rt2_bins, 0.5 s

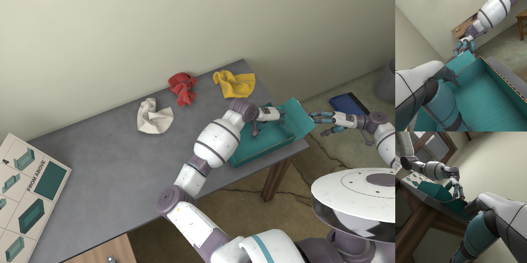R 665 -373 706, 33 69 -64, 29 58 77, 119, tips 21 -14 152, 30 130 153, 6 131 155. L 699 -129 767, 2 -11 -99, -16 98 -11, 118, tips 22 14 151, 29 -121 155, 6 -129 153. Base. Camera 47 354 2007, 51 -12 -85, -29 -96 -4

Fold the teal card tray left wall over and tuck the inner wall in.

0 129 130 129 128 128 128 0 128 128 128 128 128 128 128 128 128 128 128 130 128 128 128 0 128 139 126 128 121 126 128 125 128 128 128 128
